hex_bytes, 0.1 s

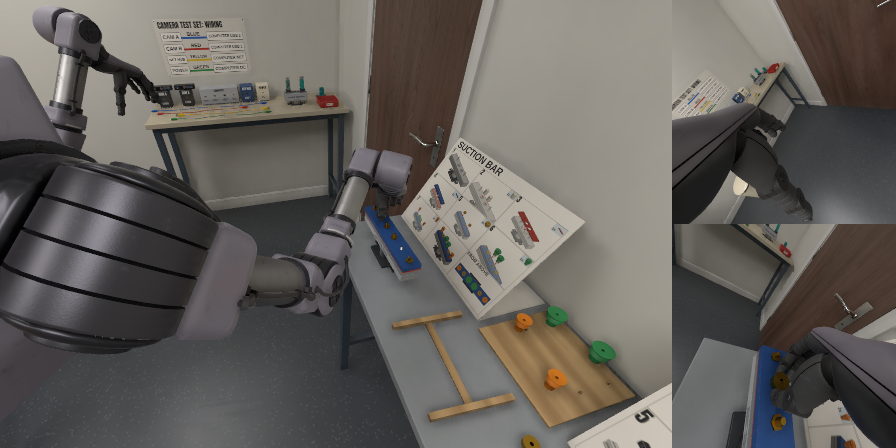R 134 521 714, 1 100 0, 16 0 99, 18, tips 16 30 123, 22 64 125, 5 62 123, -11 41 64, -27 38 57. L -554 277 895, 0 100 0, -35 0 -94, 96, tips 15 12 123, 26 -105 124, 5 -106 125, -16 -106 122, -40 -102 103. Base. Camera 623, 0 62 79, 100 -1 0

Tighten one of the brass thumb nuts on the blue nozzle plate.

800800800800800800F128098877D87FA7BE7EA8007CB7E77FF8037ED8007FF7EC800800800800800800000800800800800800800800800800800800800800800800800800800
